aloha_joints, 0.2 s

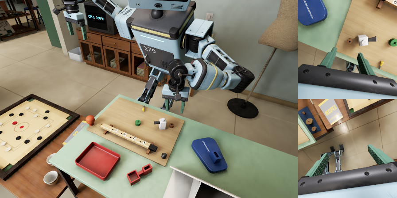R joints 9 126 39 108 125 -90 37, 437 -345 313, 0 0 -100, 0 -100 0, 110. L joints 99 60 -61 115 81 -108 69, 461 333 121, -2 9 -100, 31 -95 -10, 58. Torso joints 348. Base. Camera 1004 532 638, -65 -42 -63, -57 82 4
[1.727, 1.053, -1.062, 2.005, 1.421, -1.886, 1.198, 0.53, 0.155, 2.202, 0.677, 1.885, 2.180, -1.567, 0.646, 1.00, 0.348, 0.000, 0.000, 0.000]

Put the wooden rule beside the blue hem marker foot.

[1.884, 0.923, -1.272, 1.857, 1.373, -1.873, 1.494, 0.48, 0.157, 2.202, 0.678, 1.882, 2.181, -1.569, 0.645, 1.00, 0.347, 0.000, 0.000, 0.000]
